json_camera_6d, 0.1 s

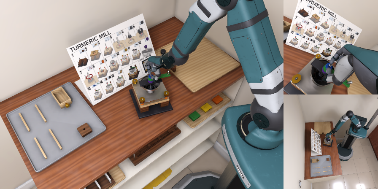R 41 -81 1165, -19 68 71, -38 -71 59, 9, tips 17 27 107, 18 58 108, 6 44 65. Base. Camera 1029, -1 -62 -78
{"arm": {"position": [0.041, -0.081, 1.165], "rotation": [-0.908, 0.156, -0.390, -0.377, -0.712, 0.592], "gripper": 0.009, "thumb": [0.017, 0.027, 0.107], "index": [0.018, 0.058, 0.108], "middle": [0.006, 0.044, 0.065]}, "base": [0.000, 0.000, 0.000]}

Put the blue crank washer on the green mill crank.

{"arm": {"position": [0.041, -0.081, 1.165], "rotation": [-0.908, 0.156, -0.390, -0.377, -0.712, 0.592], "gripper": 0.006, "thumb": [0.017, 0.028, 0.106], "index": [0.019, 0.056, 0.107], "middle": [0.006, 0.044, 0.065]}, "base": [0.000, 0.000, 0.000]}
